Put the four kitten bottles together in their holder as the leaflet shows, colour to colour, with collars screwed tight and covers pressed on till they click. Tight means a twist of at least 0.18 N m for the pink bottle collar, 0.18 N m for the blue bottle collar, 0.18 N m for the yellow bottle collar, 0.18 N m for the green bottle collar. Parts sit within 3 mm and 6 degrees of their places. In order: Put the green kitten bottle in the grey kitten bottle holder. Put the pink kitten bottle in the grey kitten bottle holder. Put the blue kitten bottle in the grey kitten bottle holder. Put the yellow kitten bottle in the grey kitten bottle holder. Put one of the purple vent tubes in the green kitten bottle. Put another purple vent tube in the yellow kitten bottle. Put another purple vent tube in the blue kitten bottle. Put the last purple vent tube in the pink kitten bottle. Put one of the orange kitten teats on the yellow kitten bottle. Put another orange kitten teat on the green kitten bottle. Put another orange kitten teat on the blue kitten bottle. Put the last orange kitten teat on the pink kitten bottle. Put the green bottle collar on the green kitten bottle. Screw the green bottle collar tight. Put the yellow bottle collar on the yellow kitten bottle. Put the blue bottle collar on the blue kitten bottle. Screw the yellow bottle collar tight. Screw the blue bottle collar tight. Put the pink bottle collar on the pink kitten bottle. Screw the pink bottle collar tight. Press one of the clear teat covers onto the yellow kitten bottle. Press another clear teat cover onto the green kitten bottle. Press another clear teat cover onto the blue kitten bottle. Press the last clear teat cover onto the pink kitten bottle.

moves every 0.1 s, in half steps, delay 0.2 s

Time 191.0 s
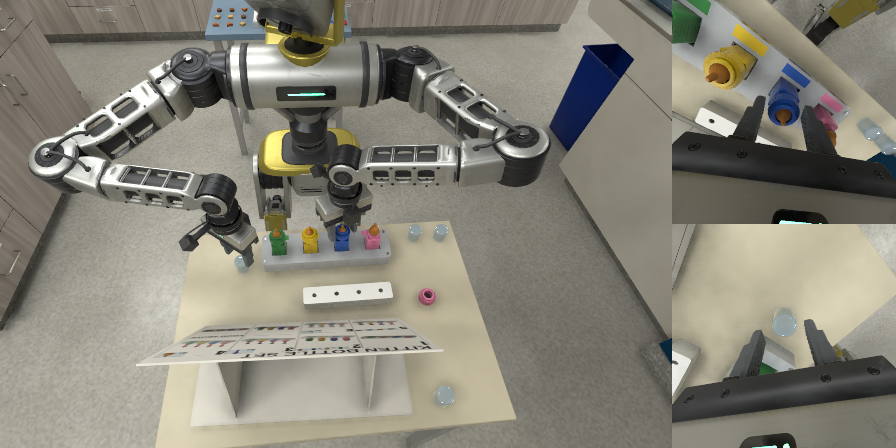C553 R442681362500600499416500555050e371622374 L502673375500600500582500557046e571602367

L500500500498384500500
L500500500498384500500e498504500
L500500500500384500500
L500500500500384500500
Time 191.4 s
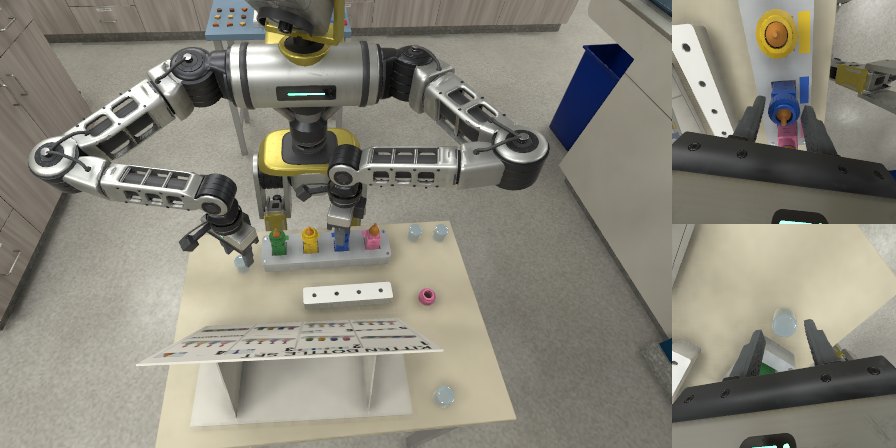C553 R442681362500600499416500555050e371622374 L501673375500600500511500599046e572605367

L500500500500384500500
L500500500500384500500e502506500
L500500500500384500500
L500500500500384500500
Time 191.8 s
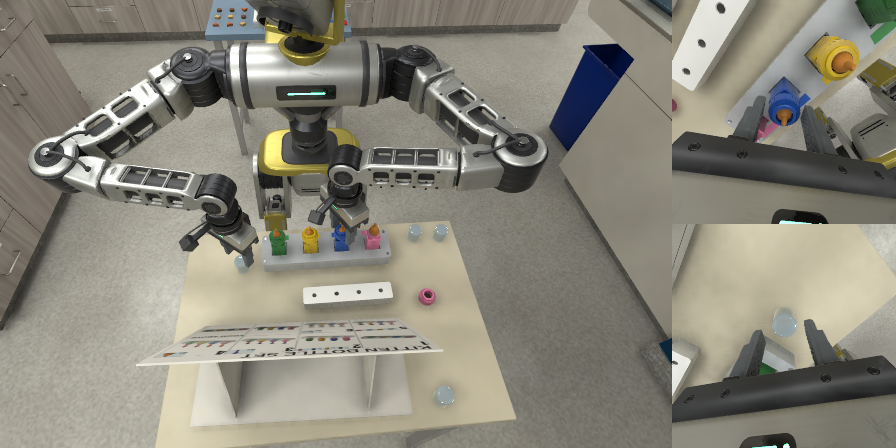C553 R442681362500600499416500554050e371622374 L501673375500600500432500574046e572606367

L500500500500392500500
L500500500500414500500
L500500500498440500480
L500500500500470500500
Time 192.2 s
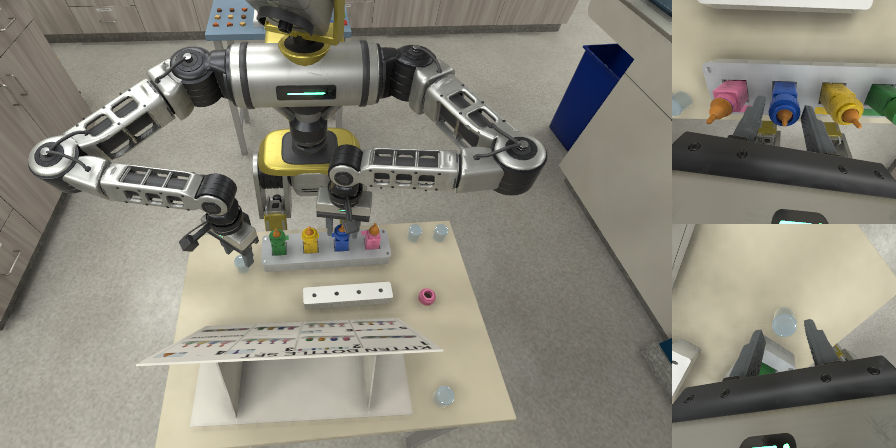C553 R442681362500600499416500554050e371622374 L502673375500600500400500502046e573608368

hold
hold
L500500500500514500500
L498500500498548500500e494486496
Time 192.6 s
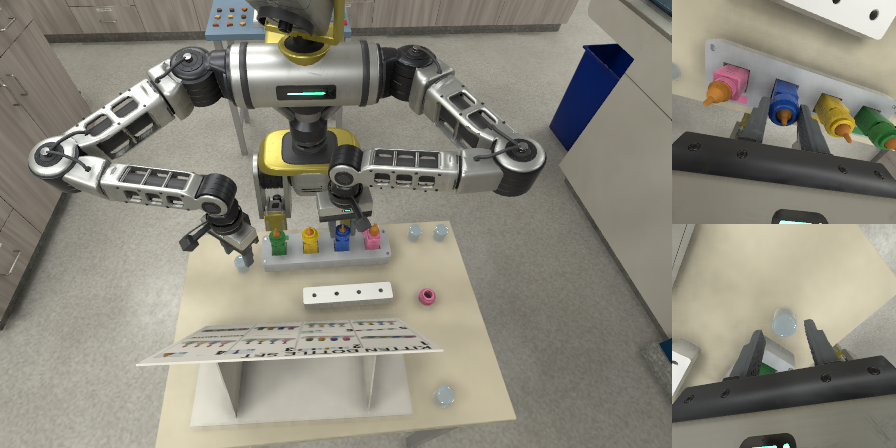C553 R442681362500600499416500554050e371622374 L502673375500600500402500483035e573610368

L500500500500582500500
L500500500500602500500
L500502500500612500500
L500502500500616500500e498488498
